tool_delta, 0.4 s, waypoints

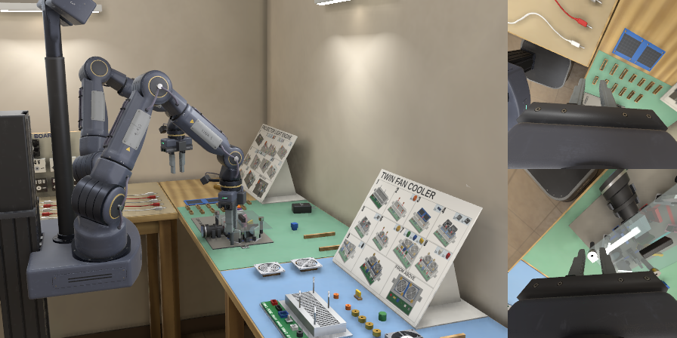R -72 541 1652, 0 100 0, 28 0 96, 27. L -289 444 2045, 0 100 0, 80 0 61, 27. Base. Camera 605, 0 21 98, 100 0 0

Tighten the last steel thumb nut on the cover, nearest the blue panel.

R500500500500500394500 L500500500500500500500 B500500500
